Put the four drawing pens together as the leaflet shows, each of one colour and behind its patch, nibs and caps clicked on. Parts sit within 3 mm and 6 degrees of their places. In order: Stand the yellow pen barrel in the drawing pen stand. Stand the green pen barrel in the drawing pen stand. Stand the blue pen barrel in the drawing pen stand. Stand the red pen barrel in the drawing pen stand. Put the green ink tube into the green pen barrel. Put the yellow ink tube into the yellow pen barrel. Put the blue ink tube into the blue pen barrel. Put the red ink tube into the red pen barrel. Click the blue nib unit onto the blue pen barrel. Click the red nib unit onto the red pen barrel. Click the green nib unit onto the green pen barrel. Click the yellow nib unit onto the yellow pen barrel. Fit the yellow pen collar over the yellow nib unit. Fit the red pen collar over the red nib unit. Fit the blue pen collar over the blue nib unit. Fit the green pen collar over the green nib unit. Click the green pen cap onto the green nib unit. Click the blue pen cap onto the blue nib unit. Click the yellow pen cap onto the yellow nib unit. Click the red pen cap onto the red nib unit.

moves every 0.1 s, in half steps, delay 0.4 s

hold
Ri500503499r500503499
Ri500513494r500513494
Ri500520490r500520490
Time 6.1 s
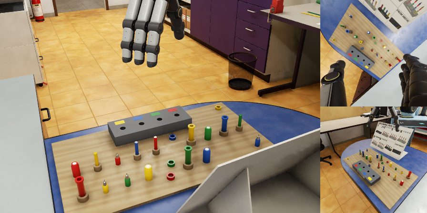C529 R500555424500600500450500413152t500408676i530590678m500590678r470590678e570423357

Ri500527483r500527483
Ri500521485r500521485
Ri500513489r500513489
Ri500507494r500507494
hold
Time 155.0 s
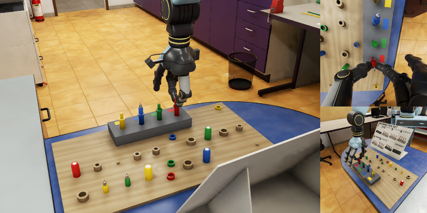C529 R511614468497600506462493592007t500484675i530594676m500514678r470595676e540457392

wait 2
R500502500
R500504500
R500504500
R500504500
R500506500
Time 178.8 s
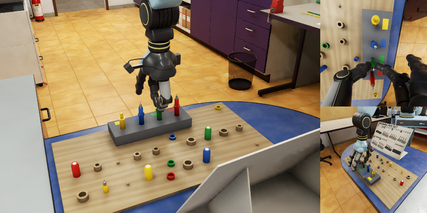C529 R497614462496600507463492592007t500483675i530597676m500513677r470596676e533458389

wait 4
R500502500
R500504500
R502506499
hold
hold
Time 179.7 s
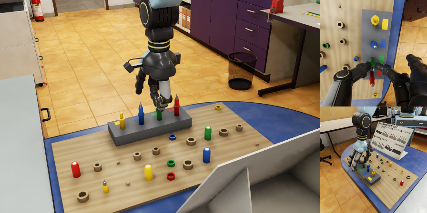C529 R497614462496600507463492592007t500483675i530597676m500513677r470596676e533458388

R499504498
hold
hold
hold
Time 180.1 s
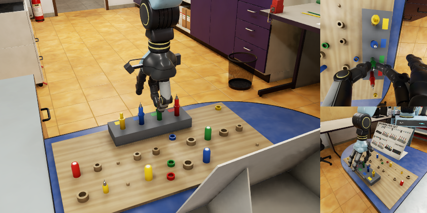C529 R497615462496600507463492592007t500483675i530597676m500513677r470596676e533458389

R500500500
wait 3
R500500500
hold
hold
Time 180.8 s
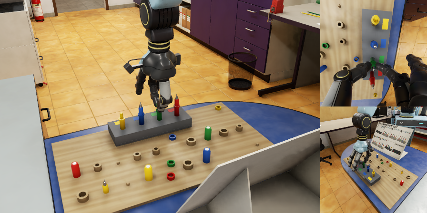C529 R497615462496600507463492592007t500483675i530597676m500513677r470596676e533458389

hold
Rt500509497m500484493r500499500
Rt500503499m500495498
Rt500499500m500501500r500501500
Rr500501500
Rt500499500
Rt500499500m500500499
Rt500497500m500503500
Rt500492500i500510494m500508500r500511494
Ri500516490r500517490
Rt500496500i500520487r500516490
Ri500516489r500516489
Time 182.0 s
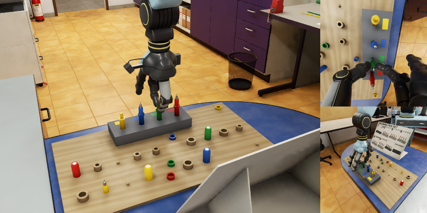C529 R497614462496600507463492592011t500481675i530597676m500516678r470596676e533458389

Ri500511491r500512491
Ri500506495r500509493
Ri500504497r500505496
hold
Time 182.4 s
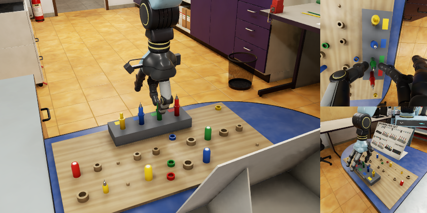C529 R497615462496600507463492592025t500474675i530612667m500523678r470610668e533458389

Rr500501499
R500494500i500501499
R500484500
R498468501
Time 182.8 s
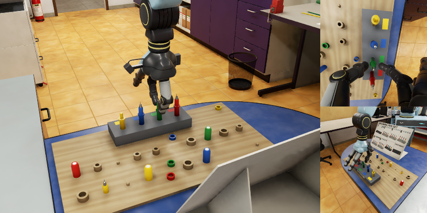C529 R497615462496600507463492592026t500474676i530623658m500524678r470622659e533458389

R498456501
R493448486
R485450465
R472464442500504500500
